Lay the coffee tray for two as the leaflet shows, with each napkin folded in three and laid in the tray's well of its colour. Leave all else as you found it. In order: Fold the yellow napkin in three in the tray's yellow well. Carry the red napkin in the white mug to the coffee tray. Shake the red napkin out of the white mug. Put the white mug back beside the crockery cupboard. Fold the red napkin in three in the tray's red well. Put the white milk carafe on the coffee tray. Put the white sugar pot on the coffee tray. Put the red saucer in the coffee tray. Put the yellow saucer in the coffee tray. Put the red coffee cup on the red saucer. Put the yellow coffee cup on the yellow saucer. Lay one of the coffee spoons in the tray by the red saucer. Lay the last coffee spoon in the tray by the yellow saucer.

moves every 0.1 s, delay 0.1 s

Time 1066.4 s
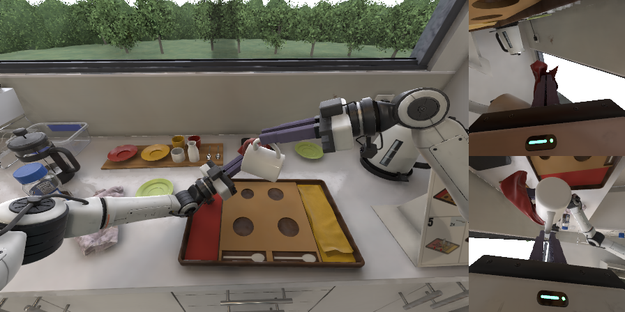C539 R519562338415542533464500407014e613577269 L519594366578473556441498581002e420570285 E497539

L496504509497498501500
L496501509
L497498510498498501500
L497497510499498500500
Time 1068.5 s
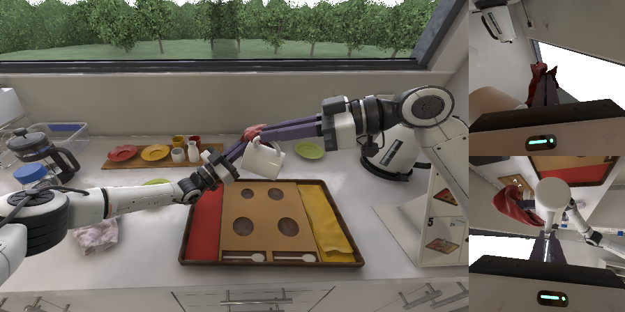C539 R518560337414540532465500406013e614577268 L520578370574462555440499580002e422567286 E497539

L499489503502499497500
L499493502501499498500
L499497502
hold
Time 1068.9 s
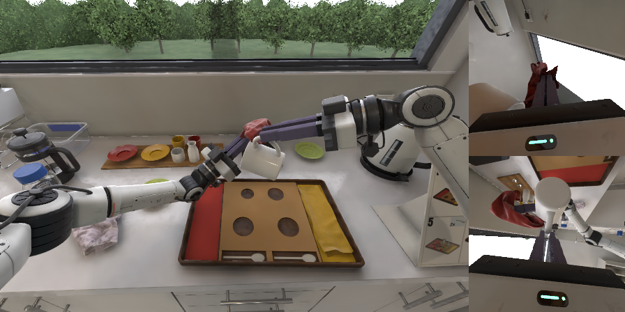C539 R518560337414540532466500406013e614577268 L520574371573458554440499580002e423568286 E497539

hold
R499506497500499499500 L498500501
R499507496502498498500 L497500501499500501500
R498509495505498496500 L495500501498500502500
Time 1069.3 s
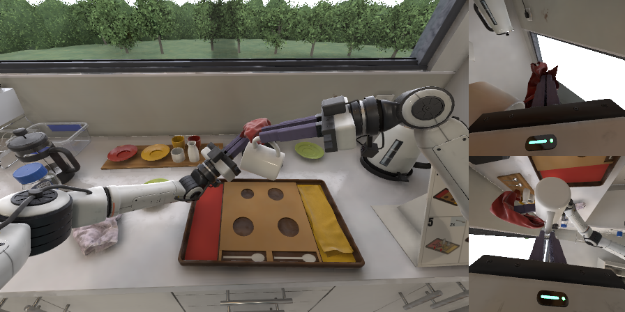C539 R518560337414540532466503406013e614578268 L519574371573458554440499580002e422567286 E497539

R496511494508498495500 L493500500497500503500
R495513493509497494500 L491500499497500503500
R495514492510497494500 L490500499497501503500e488489500
R495513492510497494500 L491500499498501503500e489488500
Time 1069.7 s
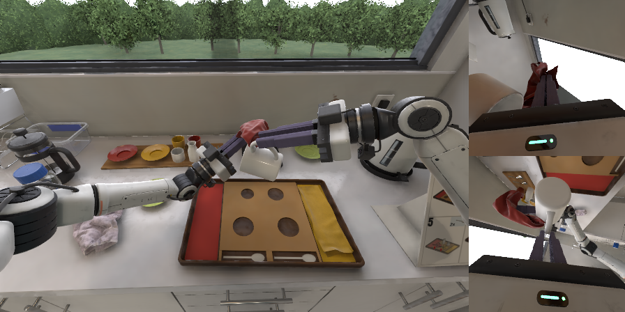C539 R516563335416540536469520407013e615579266 L516575370575463555441499581002e417564286 E497539

R496513492510497494500 L491500499498500503500
R496514493510496494500 L491500500497500503500
R495515493510497494500 L490500500497500503500
R495515493510497494500 L490500500497500503500
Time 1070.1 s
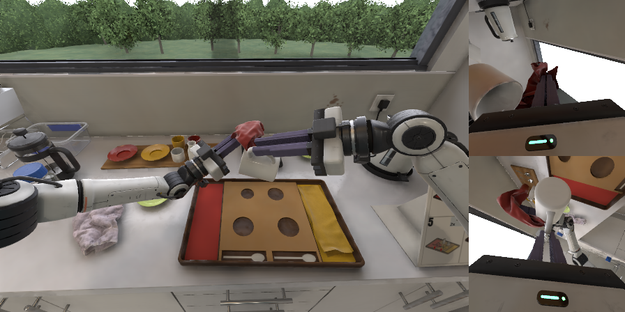C539 R514567333418540541475539411013e615581263 L513575369577469555442499581002e412560285 E497539

R496515492511497494500 L490501499497500503500
R496515492511497494500 L490501499497501503500
R496516492510497494500 L490501499497501503500
R496517492510497495500 L490501499497500503500
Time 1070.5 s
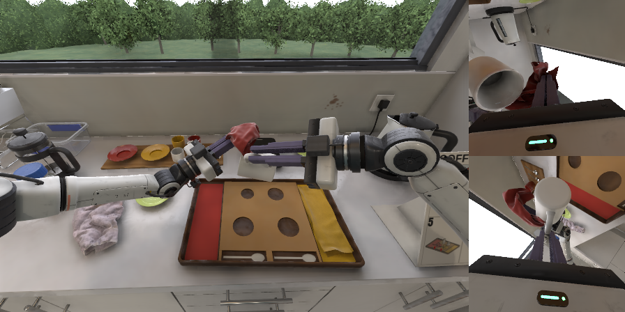C539 R512571331419537545481556419013e616584259 L509576367580475555443499582002e407557284 E497539

R497517493511497495500 L490501499497500503500
R498517492511497494500 L490501499498500503500
R497517492510497494500 L490501499498500503500
R497518493510497494500 L490501499497500503500
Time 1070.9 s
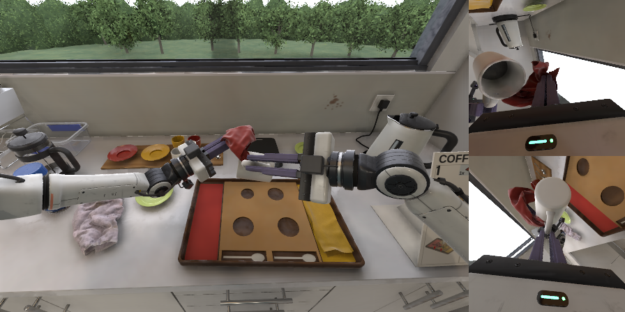C539 R510576329420533549487571431014e617586254 L505577365581480555444499583002e403554282 E497539

R497518493510497494500 L490501499497500503500
R498518493511497495500 L489501499497500503500
R498518493511496496500 L489500499497500503500
R498519494510496495500 L489500499497500503500
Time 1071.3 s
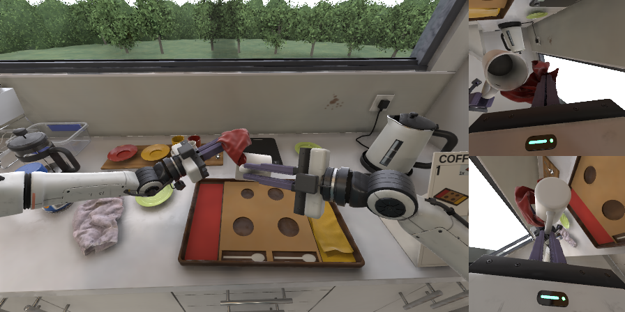C539 R509581328419527552493583445014e618588249 L502578363583487554445499584002e399550280 E497539

R499519494510496495500 L489501499497500502500
R499519494511496495500 L489501499498499502500
R499520494511497495500 L489500499498499502500
R499520494510497495500 L489500499497500502500
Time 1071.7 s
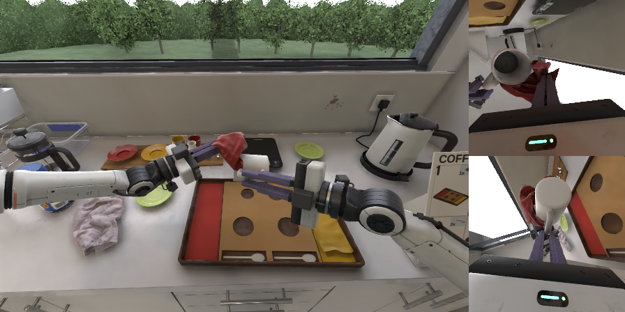C539 R508586327418521553499592461014e619589245 L499580361584492554446500584002e395547278 E497539

R499519494509497495500 L489500500497500502500
R500516495507497496500 L491499501498499502500
R501514495504498497500 L493498502
hold
